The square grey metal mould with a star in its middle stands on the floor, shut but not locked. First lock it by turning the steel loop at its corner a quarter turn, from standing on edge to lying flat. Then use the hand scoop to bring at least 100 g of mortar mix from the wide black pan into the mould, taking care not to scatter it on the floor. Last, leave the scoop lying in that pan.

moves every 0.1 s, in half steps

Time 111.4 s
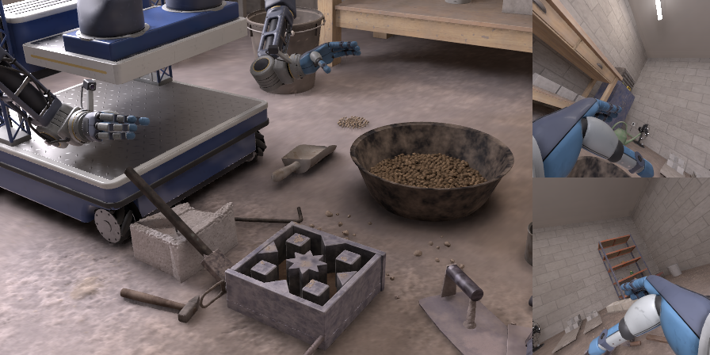C527 R434611533600504494496464407081t513490603i518589604m503590605r489590602e354551541 L539618644560495420428541444081t513510603i518411604m503411605r489410602e503586731

R500498500t500501500i500499500m500499500r500499500 L500498500
R502506496498498504500t500512501i500488501m500488500r500488500
R510520490494498513500t500511501i500486501
R518536483490496522500t500514500i500487500m500488500r500489500
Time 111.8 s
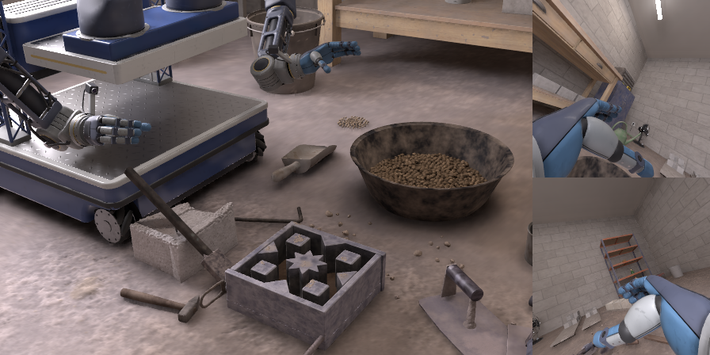C527 R436614531599510495499461408065t513500604i518576605m503579605r489579602e355551540 L539618644560496420428541444081t513510603i518411604m503411605r489410602e503586731

R524546477486494529500t500512500i500489500m500488500r500489500
R526554473486492531500t500511500i500495500m500488500r500488500
R528556472484492532500t500506500i500495500m500495500r500495500
R529556474484492532500t500501500i500499500r500496500
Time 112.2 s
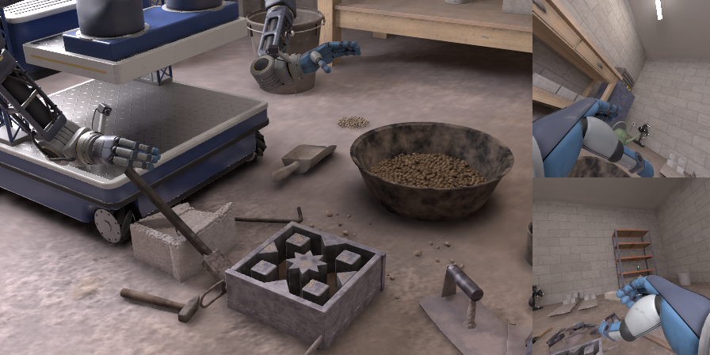C527 R441626526595532498514452414045t513511604i518568605m503568605r490568602e363552535 L539618644560496420428541444081t513510603i518411604m503411605r489410602e503586731

R529554474485492534500t500509499i500494499m500498499
R528554472483494535500t500501500i500499500m500499500
R530556471483494535500t501513498i500492499m500495499
R531556473484492532500t500498500i500500501m500499500
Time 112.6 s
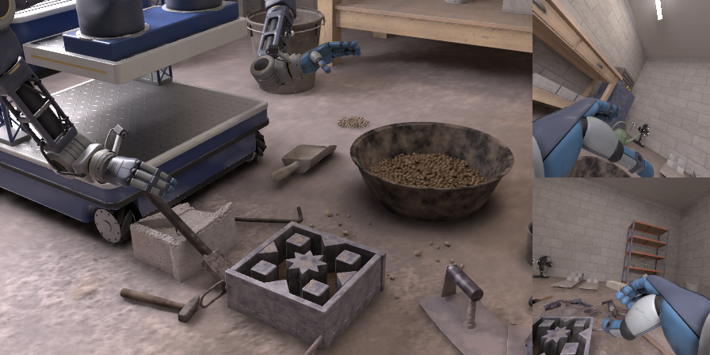C527 R447640520584554498532448421033t513519604i518563605m503565605r490567602e373554530 L539618644560496420428541444081t513510603i518411604m503411605r489410602e503586731

R531556473484492532500i500501500
R529556474483494535500
R529556474483494535500
R529556474485492534500
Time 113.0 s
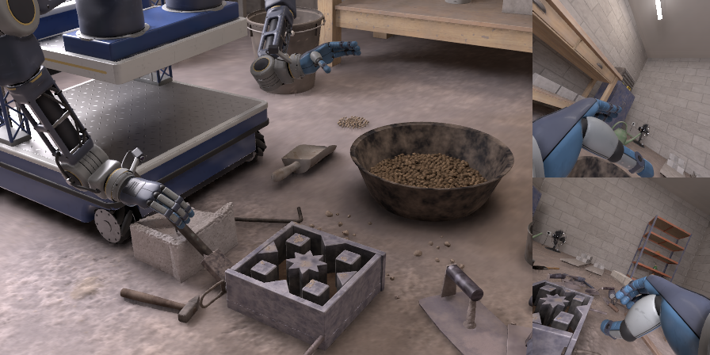C527 R453653514568573494549449430039t513514604i518566605m503566605r490567602e384556526 L539618644560496420428541444081t513510603i518411604m503411605r489410602e503586731

R532556475484492532500
R532556475484494532500
R532556475485494534500
R527548478486494531500
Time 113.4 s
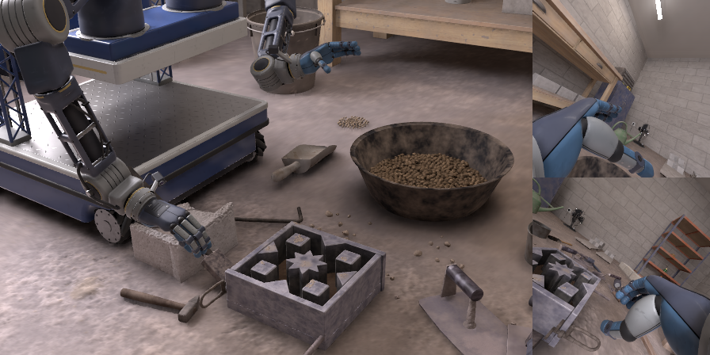C527 R460666508549586488564455438040t513514604i518566605m503566605r490567602e397559524 L539618644560496420428541444081t513510603i518411604m503411605r489410602e503586731

R521538481488494523500
R514524488492496514500
hold
hold
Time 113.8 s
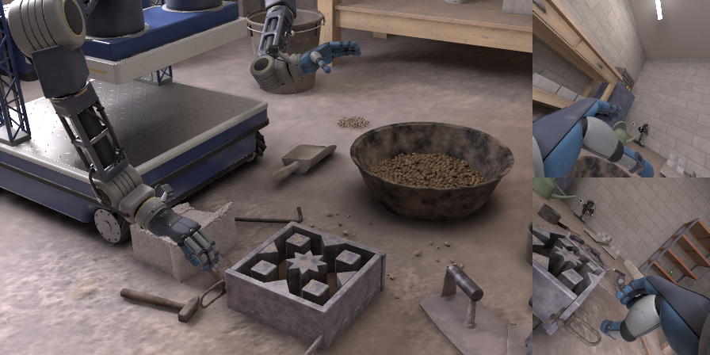C527 R462670506542590485570458442040t513514604i518566605m503566605r490567602e404561524 L539618644560496420428541444081t513510603i518411604m503411605r489410602e503586731

hold
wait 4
R503512498
R506530494
R509548492
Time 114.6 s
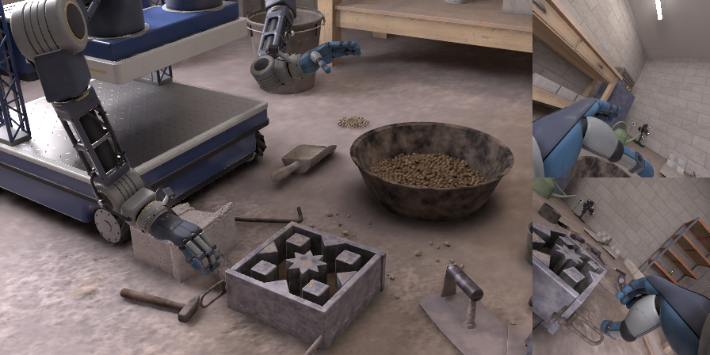C527 R462673505542590485570458442040t513514604i518566605m503566605r490567602e405564524 L539618644560496420428541444081t513510603i518411604m503411605r489410602e503586731

R513554490
R518542487
R521522484
R524508482
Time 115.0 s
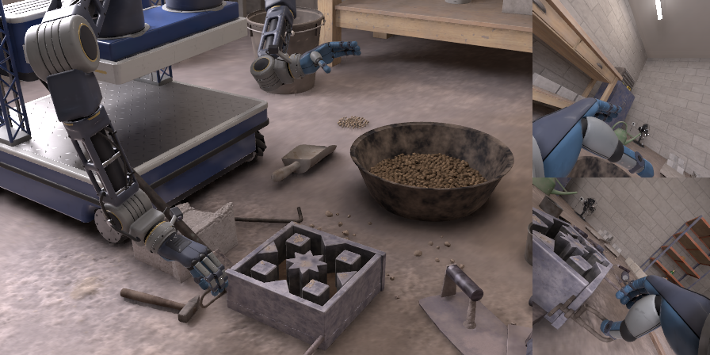C527 R466682503542590485570458442040t513514604i518566605m503566605r490567602e408573526 L539618644560496420428541444081t513510603i518411604m503411605r489410602e503586731

R524504482
R524506482
R524512482
R522518485
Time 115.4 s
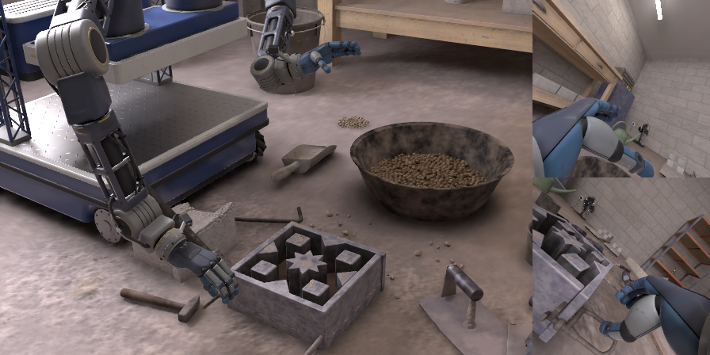C527 R471684499542590486570458442042t513512604i518566605m503566605r490567602e412576527 L539618644560496420428541444081t513510603i518411604m503411605r489410602e503586731

R516520488
R510520494
R507516496t500503500
R503510498t500504500
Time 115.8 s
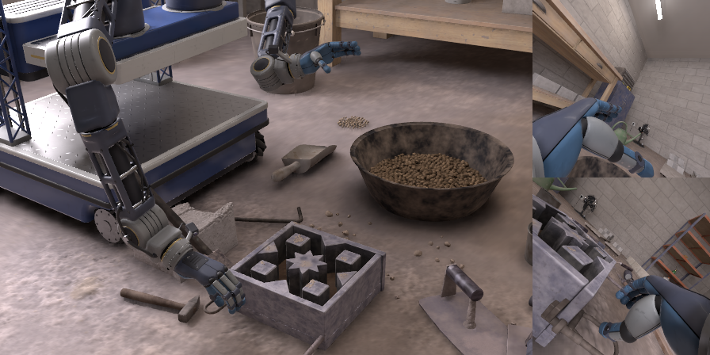C527 R473689497542590486570458442043t513510604i518566605m503566605r490567602e414580528 L539618644560496420428541444081t513510603i518411604m503411605r489410602e503586731

Rt500505501
hold
Rt499506501
R502500499 L500500500t500495501i500505501m500506500r500506500
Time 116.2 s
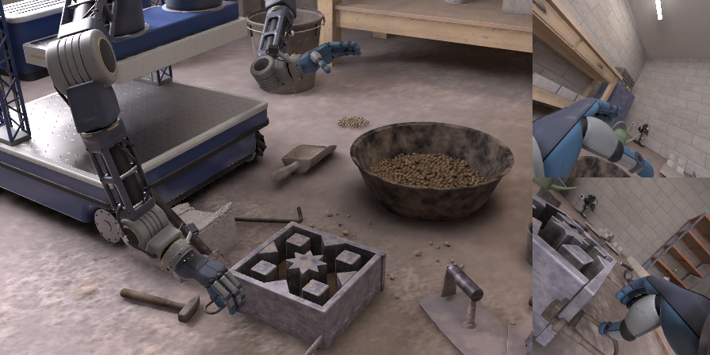C527 R473688497541590486570459442043t513511605i518566605m503566605r490567602e414580528 L539618644560496420428541444081t513510603i518411604m503411605r489410602e503586731

R503480498t499507500 L504512500500500509500t500489501i500512501m500512500r500512500
R503458498 L511524499501500518500t500487501i500513501m500512500r500512500
R497434495497498499500t500504499 L518536495500498528500t500488500i500511500m500512500r500512500
R487424489497492499500t500498499e476430482 L522546494499498535500t500489500i500510500m500511500r500511500
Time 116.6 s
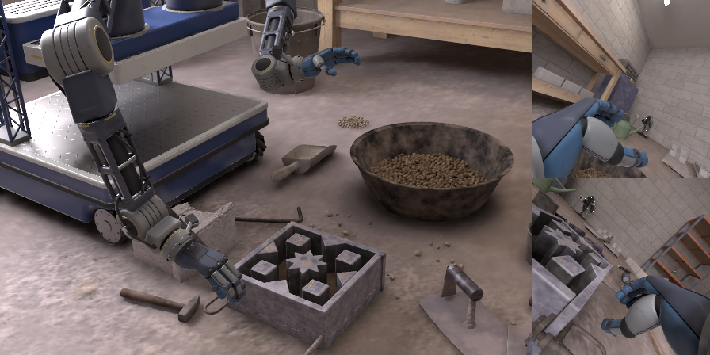C527 R473681497542590485570458442037t512517605i518566605m503566605r490567602e414573526 L541623643561503421424532443060t513497605i518425606m503424605r490424602e503586731

R474434478497482499500 L520550495501498538500t500496500i500502500m500502500r500506500
R462450469495474499500t500497500 L517548497501496538500t501484498i500509499m500505499r500504500
R455460461493470500500 L513546499500494537500t500495500i500502500m500502500r500502500
R451466459493468500500 L510544501499494538500t501483497i500510499m500507499
